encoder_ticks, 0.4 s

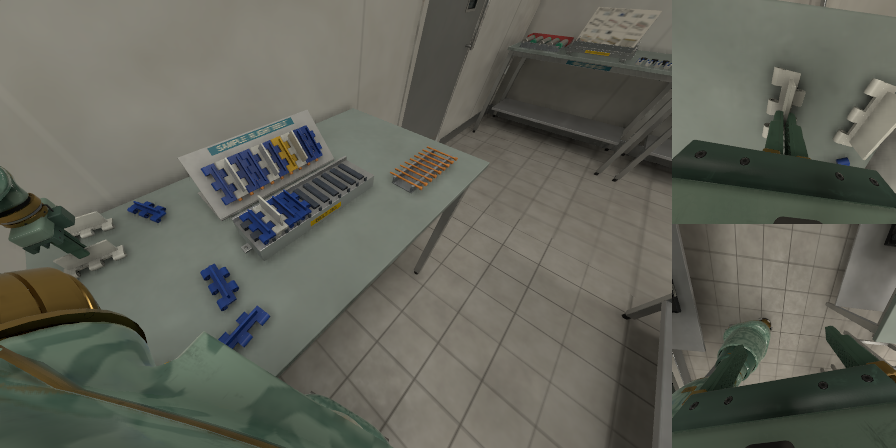R joints 124 85 -94 109 154 -140 80, 383 -457 1100, 1 0 -100, 0 -100 0, 110. L joints 146 129 -111 87 109 -132 -20, 157 706 902, 1 1 -100, 46 89 1, 4. Torso joints 306. Base. Head 26 49. Camera 149 34 1339, 59 29 -75, 44 -90 0
3463,3012,973,3288,3796,453,2958,110,3704,3521,789,3038,3284,544,1823,4,306,0,0,2048,2342,2601

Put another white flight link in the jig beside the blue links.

3463,3012,973,3288,3795,453,2957,110,3651,3498,825,3058,3345,525,1861,0,306,0,0,2048,2342,2601
